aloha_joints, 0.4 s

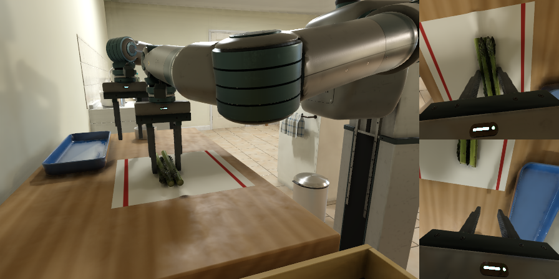R joints 88 15 -85 72 -94 93 -45, 711 -56 60, 0 1 -100, 98 20 0, 50. L joints 77 32 -78 104 80 -98 -8, 589 134 15, 0 1 -100, 98 20 0, 49. Torso joints 680. Base. Camera 539 742 235, -10 -96 -24, -99 11 -2
[1.346, 0.551, -1.360, 1.819, 1.401, -1.711, -0.133, 0.38, 1.533, 0.264, -1.480, 1.250, -1.632, 1.628, -0.787, 0.39, 0.680, 0.000, 0.000, 0.000]

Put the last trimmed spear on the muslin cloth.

[1.345, 0.554, -1.358, 1.819, 1.398, -1.706, -0.138, 0.34, 1.533, 0.264, -1.480, 1.250, -1.632, 1.628, -0.787, 0.39, 0.680, 0.000, 0.000, 0.000]
